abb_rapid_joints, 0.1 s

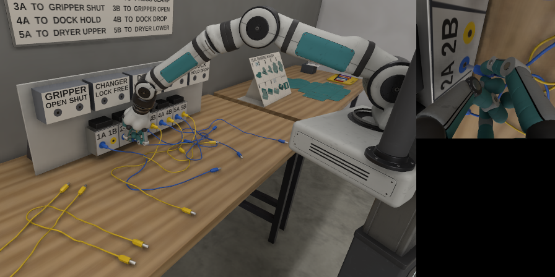R joints -36 69 60 -19 30 -108, 714 426 68, 40 9 -91, -86 39 -34, 28, tips 0 29 99, 8 -8 144, 16 22 108, -5 8 144, 14 5 118. Torso joints 784. Base. Camera -252 791 593, 71 -54 -45, -57 -82 9
MoveAbsJ [-35.9,68.6,60.3,-18.7,29.8,-107.8], vmax, fine, tool0;
g_MoveTo 27.5;
Set_thumb [0.0,28.5,98.9];
Set_index [7.6,-8.3,144.2];
Set_middle [15.7,22.1,108.1];
Set_ring [-5.4,8.0,144.1];
Set_little [14.4,4.7,118.4];
Set_torso [784.1];
Set_base [0.0,0.0,0.0];

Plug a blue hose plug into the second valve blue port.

MoveAbsJ [-35.8,69.2,59.1,-18.3,30.3,-108.4], vmax, fine, tool0;
g_MoveTo 25.5;
Set_thumb [0.0,27.9,100.4];
Set_index [-6.9,2.6,132.8];
Set_middle [15.6,22.2,108.2];
Set_ring [5.1,-5.3,133.3];
Set_little [15.6,5.4,116.4];
Set_base [0.1,0.1,0.0];
